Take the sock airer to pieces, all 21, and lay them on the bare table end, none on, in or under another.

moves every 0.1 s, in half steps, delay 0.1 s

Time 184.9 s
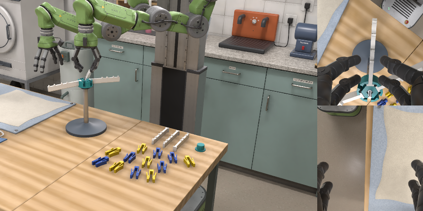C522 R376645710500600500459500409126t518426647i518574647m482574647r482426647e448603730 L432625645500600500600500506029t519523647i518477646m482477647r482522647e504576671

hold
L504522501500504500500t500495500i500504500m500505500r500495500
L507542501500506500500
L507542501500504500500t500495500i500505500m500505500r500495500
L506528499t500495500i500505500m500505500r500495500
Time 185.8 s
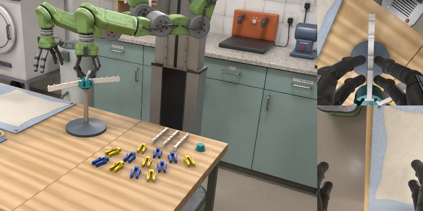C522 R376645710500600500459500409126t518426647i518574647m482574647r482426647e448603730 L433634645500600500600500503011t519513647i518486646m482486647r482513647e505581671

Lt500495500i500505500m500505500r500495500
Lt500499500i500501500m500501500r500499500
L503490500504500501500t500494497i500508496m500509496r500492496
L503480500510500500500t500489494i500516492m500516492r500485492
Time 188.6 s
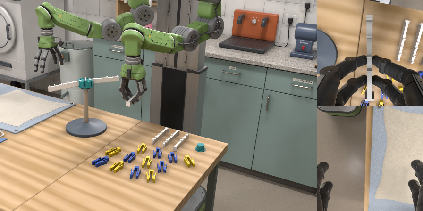C522 R376645710500600500459500409126t518426647i518574647m482574647r482426647e448603730 L484647614503600507594500465003t519508646i518489646m482490646r482509646e533596666

L552590506497514500500
L549590506497512500500
L539590506500510500500
L526588503500506500500
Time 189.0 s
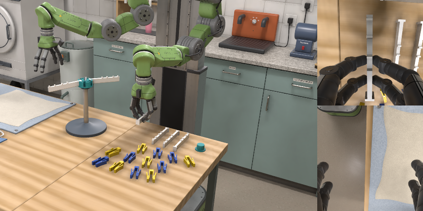C522 R376645710500600500459500409126t518426647i518574647m482574647r482426647e448603730 L494666615503600507590500456003t519508646i518489646m482490646r482509646e540607671

L514570501
L504546501
L502522501
hold
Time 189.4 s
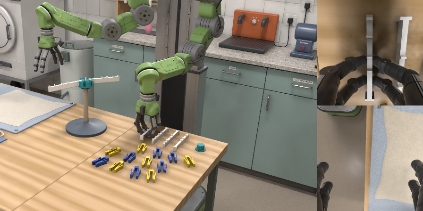C522 R376645710500600500459500409126t518426647i518574647m482574647r482426647e448603730 L497682615504600507588500453003t519508646i518489646m482490646r482509646e542612672

hold
L503502503500502500500
hold
hold
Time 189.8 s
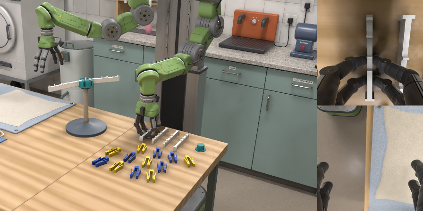C522 R376645710500600500459500409126t518426647i518574647m482574647r482426647e447603730 L498682615503600506588500452003t519508646i518489646m482490646r482509646e542612672

Lt500494497i500510496m500510496r500490496
Lt500498499i500503499m500503499r500497499
L502500501t500501500i500499500m500499500r500501500
Lt500501500i500499500m500499500r500501500
L500498503t500502500i500498500m500498500r500502500
L500494503t500502500i500498500m500497500r500502500
L502474501t500506500i500495500m500494500r500506500
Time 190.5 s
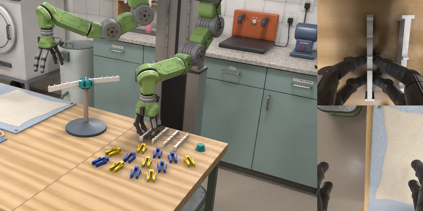C522 R376645710500600500459500409126t518426647i518574647m482574647r482426647e448603730 L497682615504600507588500452008t519511647i518487646m482488646r482512646e542612672

L499450502t500511500i500490500m500490500r500511500
L487424507500504500500i500492500r500509500
L470406514499510502500
L454404519499514502500
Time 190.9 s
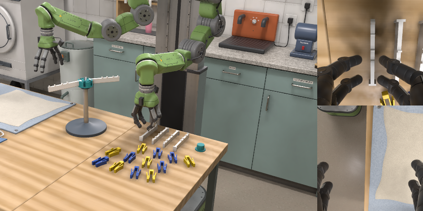C522 R376645710500600500459500409126t518426647i518574647m482574647r482426647e448603730 L495670616503600506587500451027t519521647i518479646m482479646r482521646e542609672

L443406523499518502500
L437408523500520500500r500501500
L436410525500520500500
L434410527499522502500
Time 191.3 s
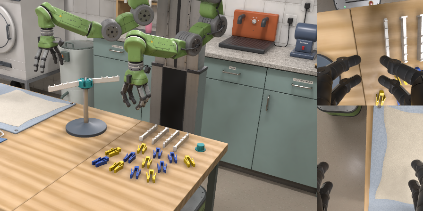C522 R376645710500600500459500409126t518426647i518574647m482574647r482426647e448603730 L483650620503600504580500440029t519522647i518478646m482478646r482522646e537601671

L433410528499522502500
L432414530500522503500
L428420534499522504500
Re498498499 L422432539497524503500e447462495
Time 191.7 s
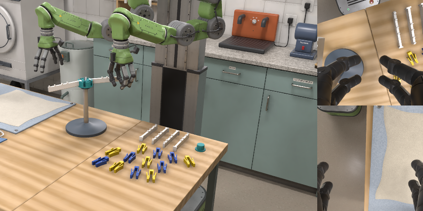C522 R376645710500600500459500409126t518426647i518574647m482574647r482426647e448603730 L468632626502600502569500428029t519522647i518478646m482478646r482523646e528590669

L419448542497526503500e444466499
L426480543500524503500e453478503
L441504537500518503500
L468510523500510503500
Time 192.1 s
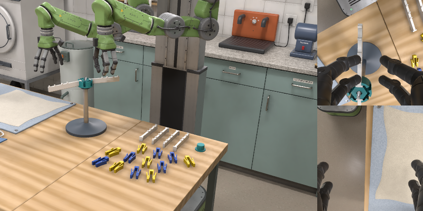C522 R376645710501600500459500409126t518426647i518574647m482574647r482426647e448602730 L451624635502600501555500416029t519522647i518478646m482478646r482523646e517582669

hold
L504502501
hold
L504500501499500502500
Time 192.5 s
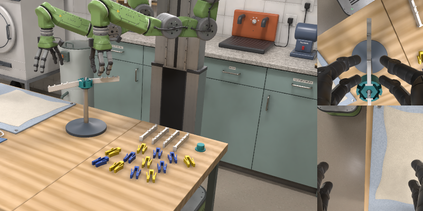C522 R376645710500600500459500409126t518426647i518574647m482574647r482426647e448602730 L448625637500600501553500415029t519522647i518478646m482478646r482523646e515583670

hold
hold
L500522503500498500500t500497500i500503500m500502500r500498500
L497544503500496500500t500495500i500505500m500505500r500496500
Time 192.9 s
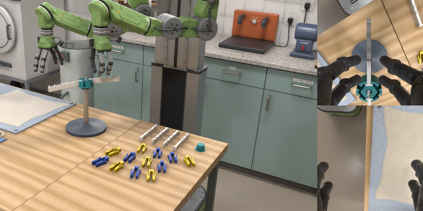C522 R376645710501600500459500409126t518426647i518574647m482574647r482426647e448602730 L448625637500600500553500415029t519522647i518478646m482478646r482523646e515583670

L500544503t500495500r500496500
L502530501t500495500i500505500m500505500r500496500
L504514501t500495500i500505500m500505500r500496500
L503504503t500495500i500505500m500505500r500496500
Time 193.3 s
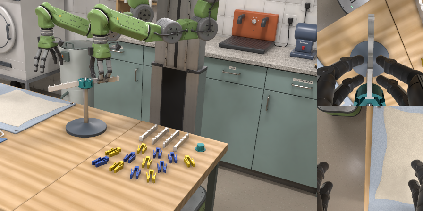C522 R376645710500600500459500409126t518426647i518574647m482574647r482426647e448602730 L447634637501600500554500416016t519515647i518483647m482483646r482518646e515588670

Lt500495500i500505500m500505500r500496500
Lt500495500i500505500m500505500r500495500
Lt500495500i500505500m500505500r500495500
Lt499500500i500501500m500505500r500495500
